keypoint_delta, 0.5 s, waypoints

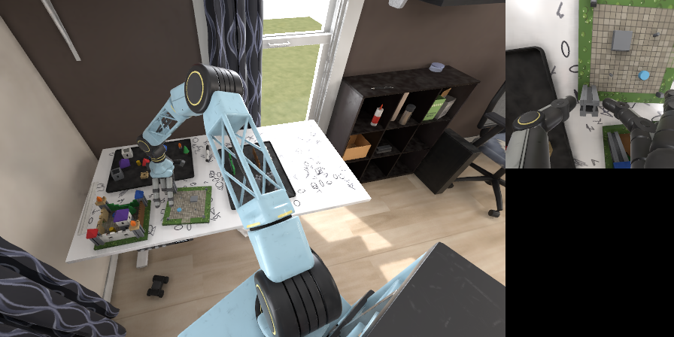R -400 858 715, 2 100 -1, 7 -1 -100, 46, tips 0 -36 176, 30 124 157, 0 33 178, -30 125 157. Base. Camera 923, 0 72 69, 100 0 0

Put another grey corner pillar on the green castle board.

R503463500502499497501500506t500501501i500500500m500500500r500499500
